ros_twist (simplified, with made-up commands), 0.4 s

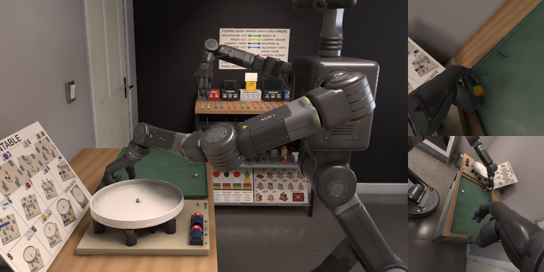R 357 -507 264, 0 0 -100, 32 95 0, 36, tips 15 21 124, 24 72 125, 6 72 125, -10 40 66, -21 39 60. L 638 -18 23, 0 -1 -100, -99 14 0, 42, tips 15 -19 125, 24 -76 125, 6 -76 125, -10 -40 66, -21 -39 59. Base. Camera 356 1051 524, 1 -96 -28, -100 -1 1

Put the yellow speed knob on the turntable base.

right_twist: {linear: {x: 0.000, y: 0.000, z: 0.000}, angular: {x: 0.00, y: 0.00, z: 0.00}}
right_gripper: {position: 0.036}
right_thumb: {thumb_x: 0.000, thumb_y: 0.000, thumb_z: 0.000}
right_index: {index_x: 0.000, index_y: 0.000, index_z: 0.000}
right_middle: {middle_x: 0.000, middle_y: 0.000, middle_z: 0.000}
right_ring: {ring_x: 0.000, ring_y: 0.000, ring_z: 0.000}
right_little: {little_x: 0.000, little_y: 0.000, little_z: 0.000}
left_twist: {linear: {x: -0.002, y: -0.003, z: -0.003}, angular: {x: 0.00, y: 0.00, z: 0.00}}
left_gripper: {position: 0.027}
left_thumb: {thumb_x: 0.000, thumb_y: -0.020, thumb_z: 0.000}
left_index: {index_x: 0.000, index_y: 0.019, index_z: 0.000}
left_middle: {middle_x: 0.000, middle_y: 0.019, middle_z: 0.000}
left_ring: {ring_x: 0.000, ring_y: 0.000, ring_z: 0.000}
left_little: {little_x: 0.000, little_y: 0.000, little_z: 0.000}
cmd_vel: {linear: {x: 0.000, y: 0.000}, angular: {z: 0.000}}
